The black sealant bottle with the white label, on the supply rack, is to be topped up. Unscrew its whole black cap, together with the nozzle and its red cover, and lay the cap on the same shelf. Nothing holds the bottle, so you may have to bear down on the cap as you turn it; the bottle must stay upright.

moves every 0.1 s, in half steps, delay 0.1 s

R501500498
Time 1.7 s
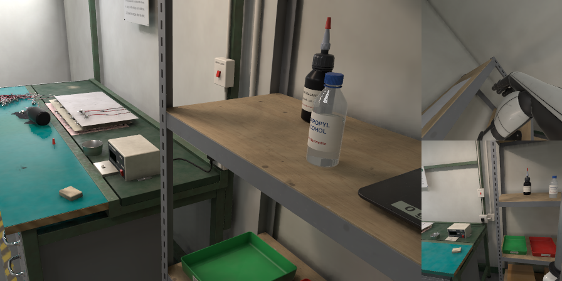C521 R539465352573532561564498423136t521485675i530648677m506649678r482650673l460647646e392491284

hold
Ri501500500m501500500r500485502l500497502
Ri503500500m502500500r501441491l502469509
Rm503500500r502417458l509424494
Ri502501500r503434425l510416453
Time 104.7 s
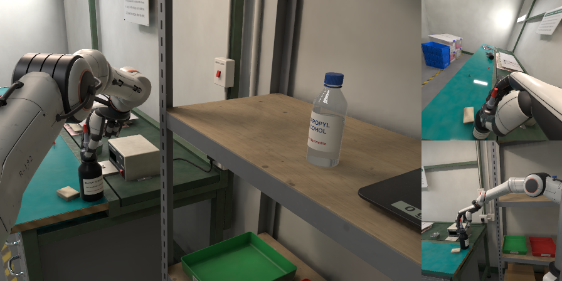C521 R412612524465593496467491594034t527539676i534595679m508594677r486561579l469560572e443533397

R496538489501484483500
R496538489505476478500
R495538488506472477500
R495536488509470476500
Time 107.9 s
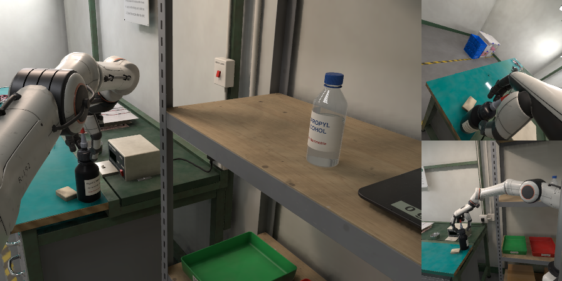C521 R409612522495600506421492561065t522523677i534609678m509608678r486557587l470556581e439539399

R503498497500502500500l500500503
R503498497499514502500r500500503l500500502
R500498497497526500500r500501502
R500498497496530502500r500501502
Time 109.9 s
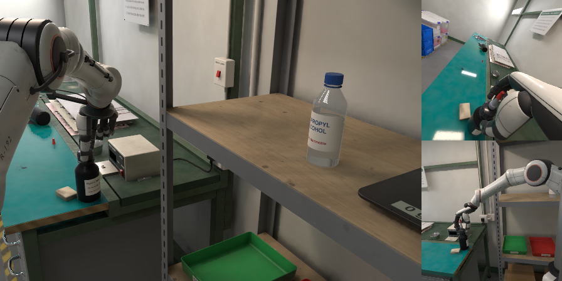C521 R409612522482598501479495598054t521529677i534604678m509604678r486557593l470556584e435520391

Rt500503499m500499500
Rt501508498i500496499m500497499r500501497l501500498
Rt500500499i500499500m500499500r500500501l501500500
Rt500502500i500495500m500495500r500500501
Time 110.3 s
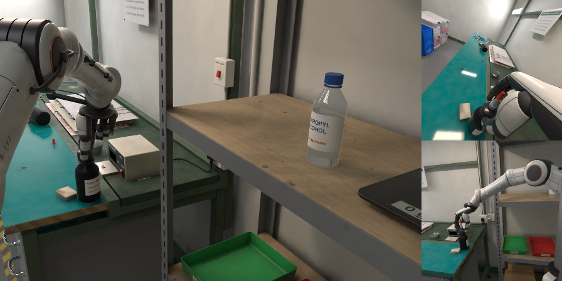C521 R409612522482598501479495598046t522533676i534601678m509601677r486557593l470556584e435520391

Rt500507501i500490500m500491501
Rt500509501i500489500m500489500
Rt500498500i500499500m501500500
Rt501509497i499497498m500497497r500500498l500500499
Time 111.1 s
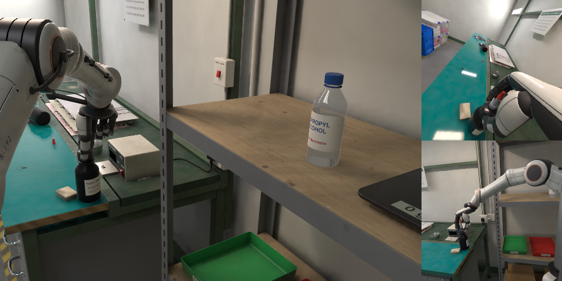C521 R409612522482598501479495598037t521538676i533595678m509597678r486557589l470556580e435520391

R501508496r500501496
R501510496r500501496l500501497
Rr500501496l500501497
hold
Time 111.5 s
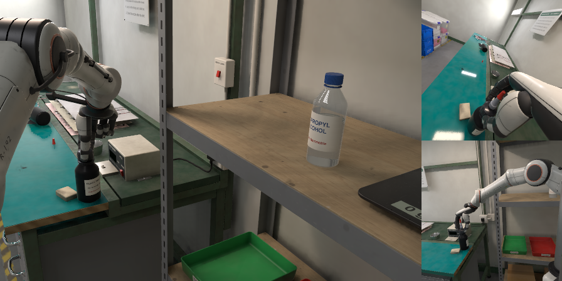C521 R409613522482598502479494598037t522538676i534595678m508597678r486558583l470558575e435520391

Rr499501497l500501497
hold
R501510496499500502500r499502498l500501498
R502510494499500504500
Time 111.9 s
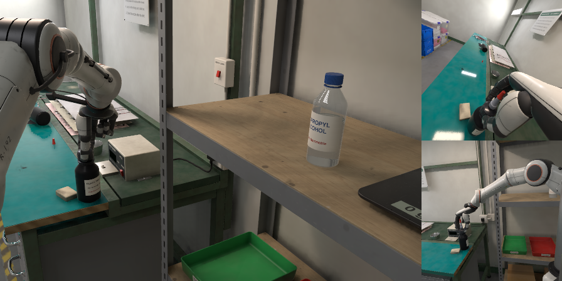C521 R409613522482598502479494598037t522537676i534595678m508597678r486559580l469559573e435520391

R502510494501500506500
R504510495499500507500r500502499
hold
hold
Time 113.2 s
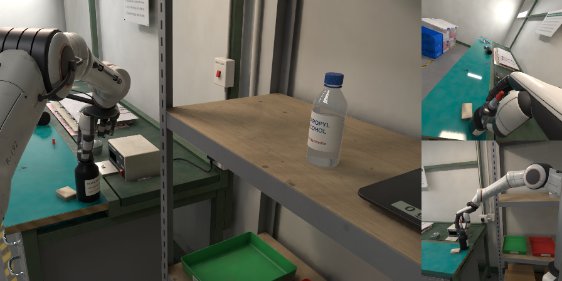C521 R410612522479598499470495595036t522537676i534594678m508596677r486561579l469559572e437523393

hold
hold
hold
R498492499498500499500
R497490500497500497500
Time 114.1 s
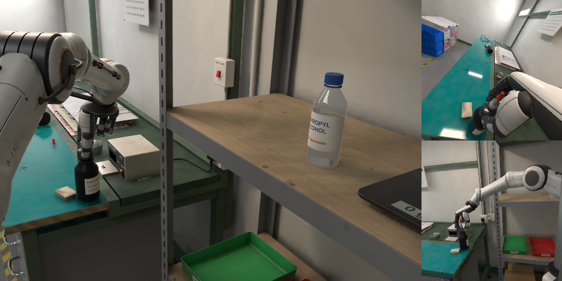C521 R409611522480598497470497596036t522537676i534594678m508596677r486561579l469559572e437524393

hold
R501500496500496500500
R501506496500492500500
R502512494
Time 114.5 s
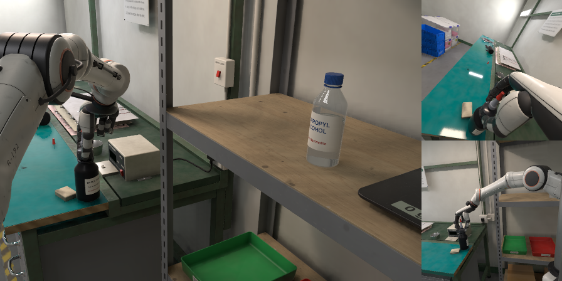C521 R409612522480598496468497595036t522537676i534594678m508596677r486561579l469559572e437526394

R502516494
R504524493t500525493i497487496m500489496
R504530493
R504530493
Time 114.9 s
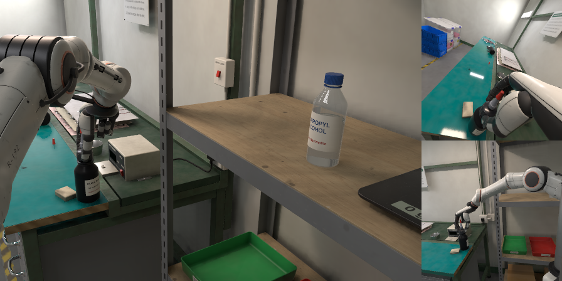C521 R409613522480598497467496594037t523537676i534594678m508595677r486561579l469559572e437526394

Rt501525493i498487497
hold
hold
R502528491498510499500
R503528490498520499500
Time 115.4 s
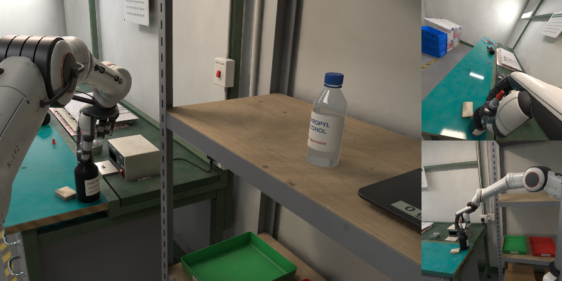C521 R409613522479598498472495596037t522537676i534595678m509596677r486561579l469559572e437525394

R503528490497522500500
R505528491496522499500
R505528491497518497500
R503528490497512497500
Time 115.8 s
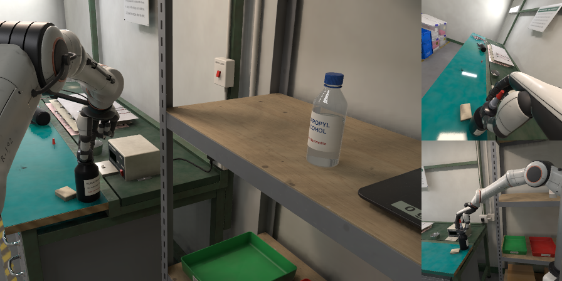C521 R409613522479598502485495599037t521538676i534595678m509597677r486561579l469559572e435520391

hold
R503528490497504497500
hold
hold
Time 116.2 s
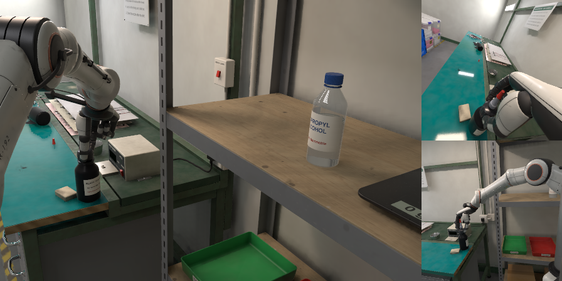C521 R409613522479598502487495599037t521538676i534595678m509597677r486561579l469559572e434519391

R502540488
R500552484496502502500
R501552483494512508500
R504552483491522514500
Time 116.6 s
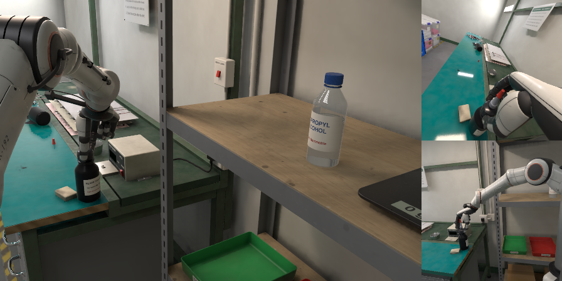C521 R409613522476597504491494599037t520538675i534595678m509598677r486561579l469559572e435518390

R503552484492518509500
hold
hold
R503554484494514508500
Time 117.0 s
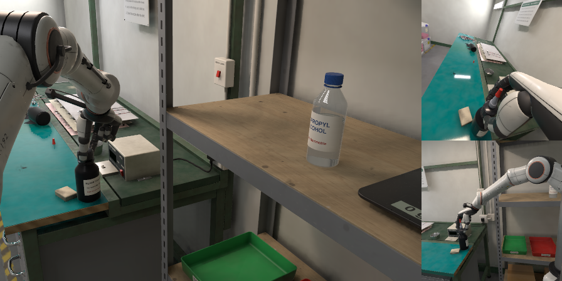C521 R409613522472596505498494600037t519539675i535595678m509598677r486561579l469559572e435517390

R501556483494522516500
R501556483495516512500
R501554486493508505500
hold
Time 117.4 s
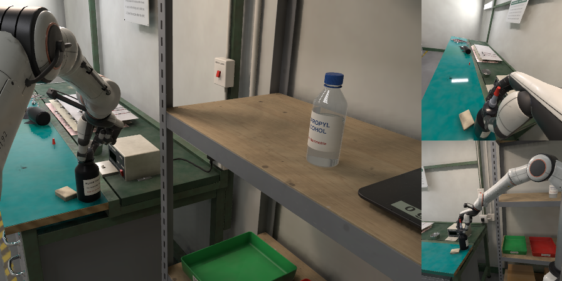C521 R409614522465593509508494599037t518539675i535595678m509599677r486561579l469559572e435516389

hold
R503542487495496496500
R503532490497490495500
R504524493493492499500
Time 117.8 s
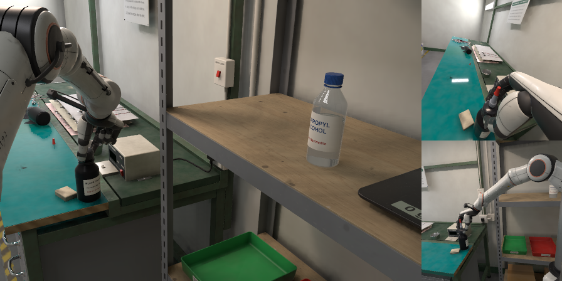C521 R409614522467594508504493600037t520538675i535595678m509598677r486561579l469559572e435516389

R504518493487498503500
R504518493483500504500
R505518491481502507500
hold
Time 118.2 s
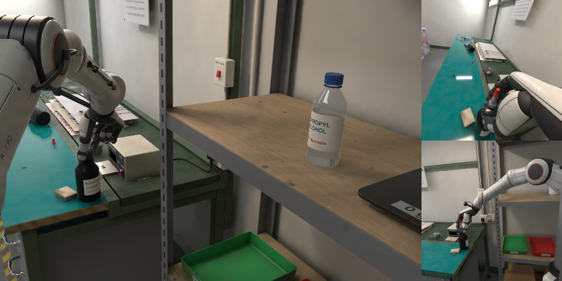C521 R409613522463593500503501600037t519537676i535594678m509598677r486561579l469559572e437520391

hold
hold
R502520488
hold
R502514488500500497500t506526493i497488497
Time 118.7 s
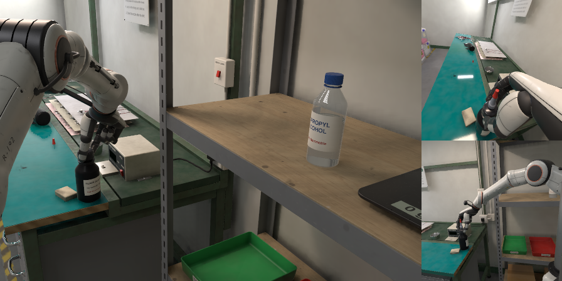C521 R409613522463593500503501600037t519537676i535594678m508598676r486561579l469559572e437520391

R502508488508500494500
R500504490508500494500
R501500493504502495500t504519495i498491497m500490497
R502498494t500507499i500497499m500497499
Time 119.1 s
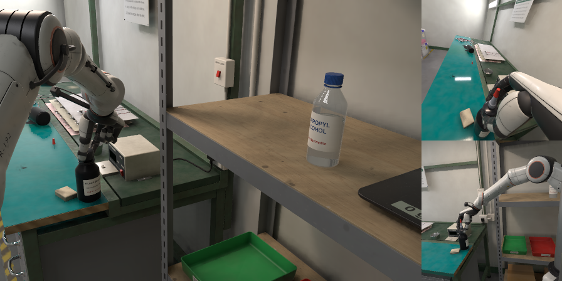C521 R409613522467594506503494600037t520537676i534595678m508597677r486561579l469559572e436516389

Rt499500500i501500500m500501500
Rt499499500i500501500m500501500
Rt499499500i499501500m500502500
Rt500498500i499502500m500502500
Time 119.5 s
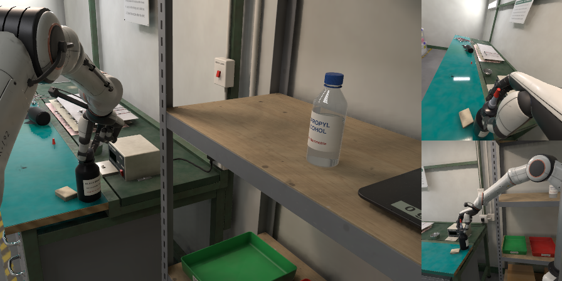C521 R409613522467594506503495600042t519535676i535597678m508600677r486561579l469559572e436516389

Rt500494500i500507500m500506500r500499502l500499502
Rt501492500i499511499m501509500
Ri499510499r500497508l501497507
Rt501497500i499503500m500502500r500498506l501498505
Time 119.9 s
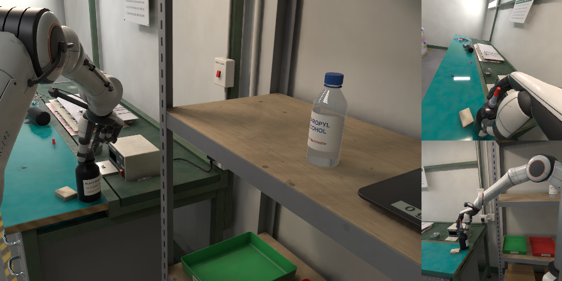C521 R409613522467594506503495600059t520528676i534608677m509609677r486559583l469557575e436516389

R501496498501498498500t501499500m500497500l502497505
R500490497504492493500i500498500r500500503l501498504
R497482497506486484500
R497480497507486482500i500499500r500500503l500500502
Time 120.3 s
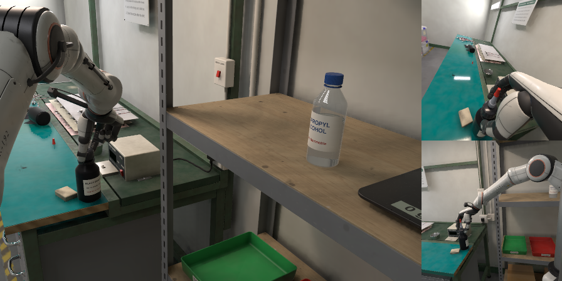C521 R409611522474596507496492600058t521527676i534606678m509606677r486558589l470554582e435515388

R497486497506488487500m500500501r500500503l500501502
R500494497r500500503
R500494497501498498500r500500503l501501502
Rr500499502
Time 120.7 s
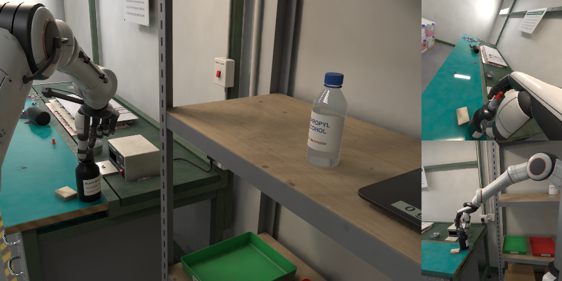C521 R409610522478597507491491599058t521527676i534606678m509606678r486558593l470555584e434514388

Rl500500501
Rt500502500i500498500m500497499
R503498500i500499500m500498499
R504496501499500502500t501509499i500496500m500495499r500501497l501501497
Rt500503500i500496500m500496500r499500500l501500500
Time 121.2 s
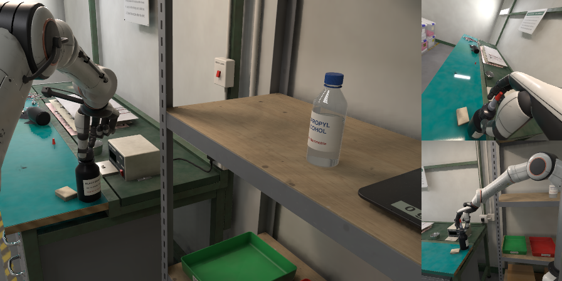C521 R409610522478597507491491599052t521530676i534604678m509603677r486557593l470556584e434515388

Rt500507501i500491501m500491501r500500501
Rt500508501i500489500m500490501
Rt500510500i500489500m500494500
Rt500499500m500501500
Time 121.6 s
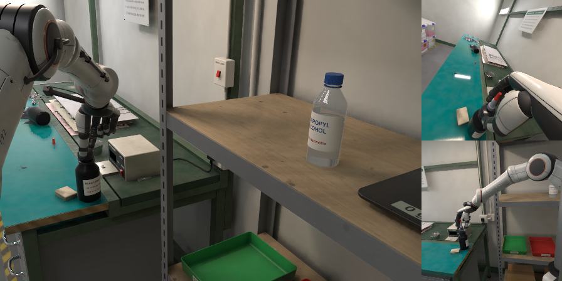C521 R409609522478597507491491599035t521537677i534593678m509595679r486557594l470555585e434515388

Rt501509497i499496498m500494497r500500498l500501498
Rt502519495i499493497m500489496r500500496l500500496
R503502497r500500496l501500496
R502514494t501518495i499493498r500500496l501501496
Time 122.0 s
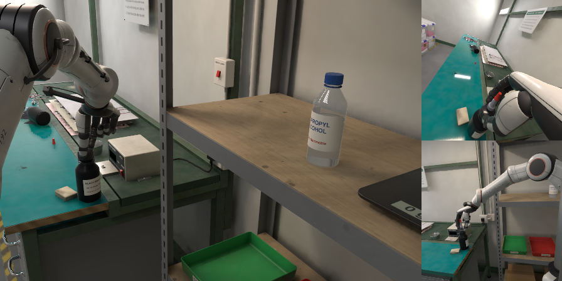C521 R410610522478597507491491599032t522539676i534591677m509595678r486557590l470555581e435515388

R500530490t501519495i499492498m499488496r500500496l501501496
R499544489t501522494i498491498m499487496r500500496
R499556486t502524493i498489497m499486495r499501496l500501497
R499556486t502526493i498488497r499501496l500501497
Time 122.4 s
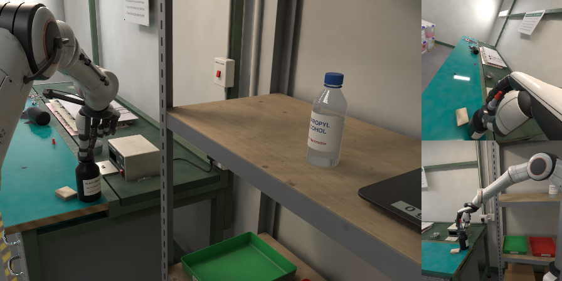C521 R410610522477597510491488599032t522540676i534591677m509595678r486557585l470557577e435514388

Rr500501496l500501497
R499556489r500501497l500501497
hold
R497556487494498498500r499502498l500501499
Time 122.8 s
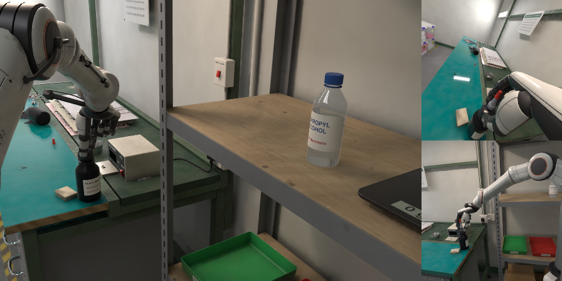C521 R410610522477597510491488599032t523540676i534591677m509595677r486558581l469558573e435515388

R497560485496488492500
R497564485497480487500
R497564485496486489500r500502499
hold
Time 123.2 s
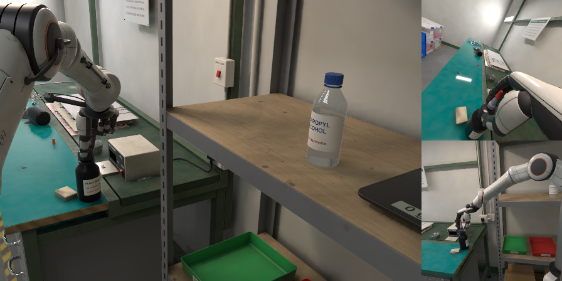C521 R410610522481598511482486597032t526541676i534593677m509595677r486560580l469559573e435515388

hold
R497566485492486491500
R499566486493474486500
R499566486493480489500
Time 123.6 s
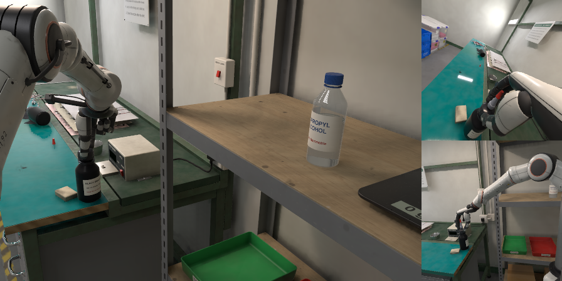C521 R410610522484598510471485595031t529541676i534594677m508594677r486561580l469559573e436516389

hold
hold
R499566486494486492500
R499566486495476488500
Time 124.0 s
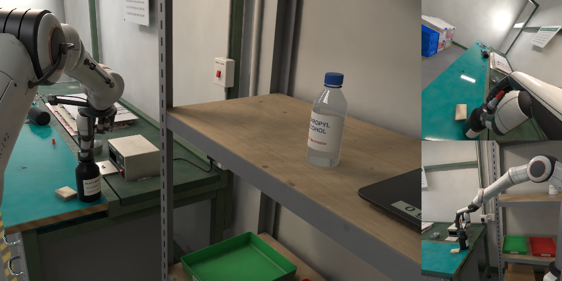C521 R410610522485598511467485593031t530541676i533594677m508593677r486561580l469559573e436517390

R499566486492482491500
hold
R498566483
hold
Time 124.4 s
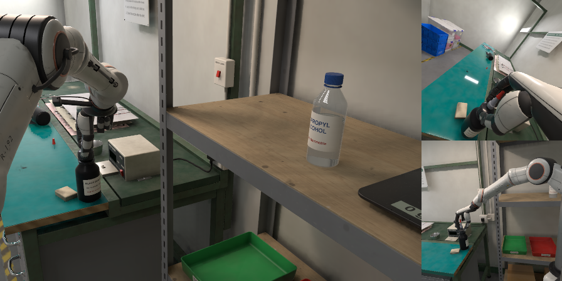C521 R410610522486598510461485591031t532542676i533595677m508593677r486561580l469559573e437518390

R498566483492494494500
R499566486494486492500
R499568486495478491500
hold
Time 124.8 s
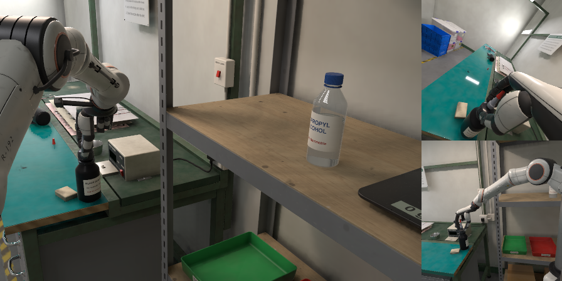C521 R411610523486598511455484588030t534542676i533595677m508592677r486561580l469559573e438520391

R500568484492490494500
hold
hold
R499568486492486491500
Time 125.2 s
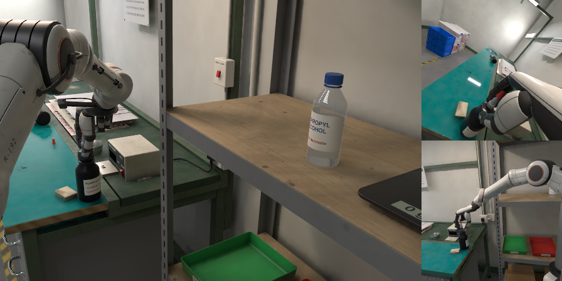C521 R411610523486598511453484587030t534542676i533595677m508592677r486561580l469559573e438520391

R500568487493478489500
R500568484494482492500
hold
hold
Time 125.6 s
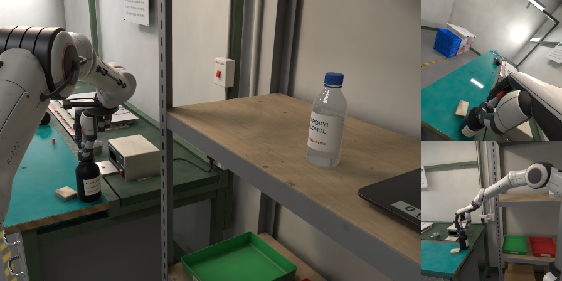C521 R411610523486598511447483583030t536543675i532596677m508591677r486561580l469559573e439523393

R500566484489506494500
R501566486488518495500
R501566486489512494500
R500564487
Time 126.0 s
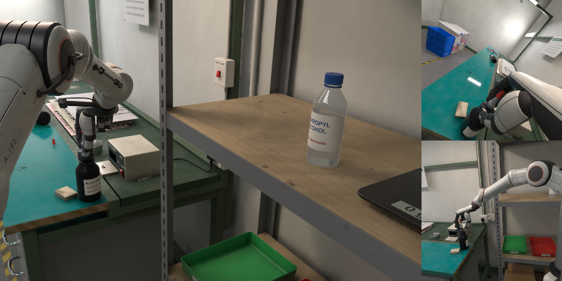C521 R411610523486598510456484588030t533542676i533596677m508592677r486561580l469559573e438520391

hold
R500566487492498494500
hold
hold
